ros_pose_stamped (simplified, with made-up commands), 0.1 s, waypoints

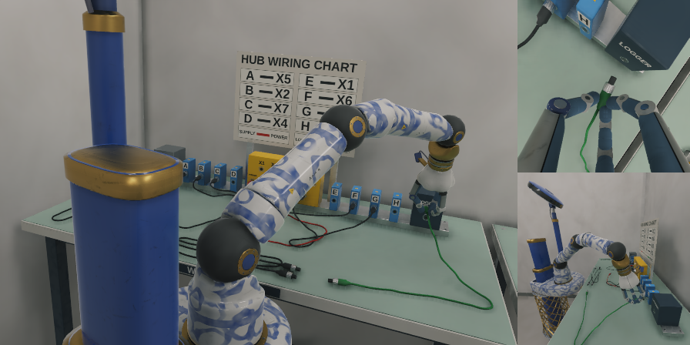R 696 -210 113, 32 9 -94, 30 -95 1, 8, tips 0 -15 147, 6 9 144, -7 7 144. Base. Camera -491 -396 545, 81 50 -31, 54 -84 6
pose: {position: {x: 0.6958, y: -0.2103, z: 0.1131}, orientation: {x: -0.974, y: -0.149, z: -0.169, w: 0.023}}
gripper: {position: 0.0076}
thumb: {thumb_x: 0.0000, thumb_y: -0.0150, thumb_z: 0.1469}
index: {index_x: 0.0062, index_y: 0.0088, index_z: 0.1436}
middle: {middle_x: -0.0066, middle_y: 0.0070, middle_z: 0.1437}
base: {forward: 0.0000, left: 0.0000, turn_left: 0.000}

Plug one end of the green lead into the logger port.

pose: {position: {x: 0.7117, y: -0.2137, z: 0.0878}, orientation: {x: -0.977, y: -0.095, z: -0.191, w: 0.024}}
gripper: {position: 0.0000}
thumb: {thumb_x: 0.0000, thumb_y: 0.0026, thumb_z: 0.1379}
index: {index_x: -0.0056, index_y: -0.0032, index_z: 0.1344}
middle: {middle_x: 0.0062, middle_y: -0.0039, middle_z: 0.1346}
base: {forward: 0.0001, left: -0.0005, turn_left: 0.000}
